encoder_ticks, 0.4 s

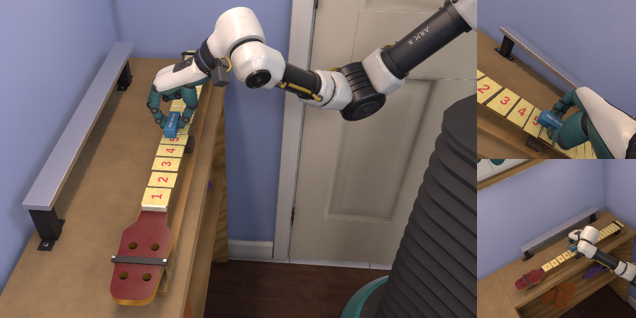R joints 28 25 102 1 -87 33, 547 -426 65, 12 -7 -99, 81 -56 14, 17, tips 15 30 124, 23 62 125, 7 62 125, -10 43 56, -22 42 51. Torso joints 317. Base. Camera 800 279 617, -37 -65 -66, -87 50 0
2361,2332,3203,2056,1053,2419,17,15,30,124,23,62,125,7,62,125,-10,43,56,-22,42,51,317,0,0,2048

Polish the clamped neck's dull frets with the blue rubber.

2324,2327,3261,2046,1029,2432,2,17,49,117,23,54,122,6,54,122,-10,43,56,-22,42,50,317,0,0,2048
